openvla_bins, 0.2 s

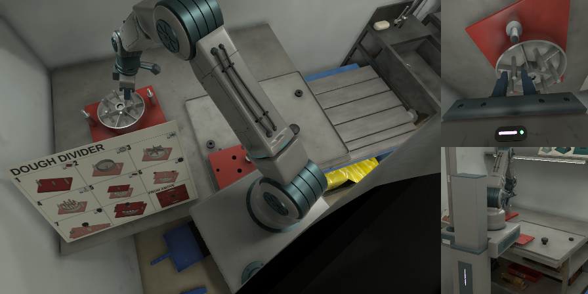R -337 -196 874, -33 45 83, 14 90 -42, 26. Base. Camera 809, 2 -43 -90

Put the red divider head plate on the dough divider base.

135 119 107 128 128 124 61 128 128 128
